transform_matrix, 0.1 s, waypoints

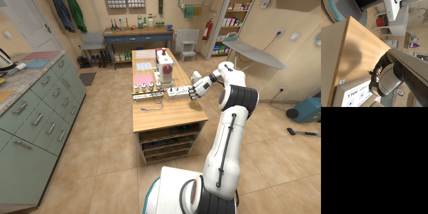R 741 26 103, 48 53 -70, -86 42 -27, 0, tips 24 51 155, 26 80 157, 9 62 96, -14 59 86, -30 57 78. Camera 21 168 686, 67 11 -74, 16 -99 0
matrix: -0.155 -0.865 0.477 0.741 -0.738 0.422 0.526 0.026 -0.657 -0.271 -0.704 0.103; gripper: 0.000; thumb: 0.024 0.051 0.155; index: 0.026 0.080 0.157; middle: 0.009 0.062 0.096; ring: -0.014 0.059 0.086; little: -0.030 0.057 0.078

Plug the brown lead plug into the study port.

matrix: -0.165 -0.840 0.516 0.749 -0.686 0.474 0.552 0.030 -0.709 -0.263 -0.654 0.104; thumb: 0.024 0.053 0.154; index: 0.027 0.076 0.156; middle: 0.009 0.063 0.096
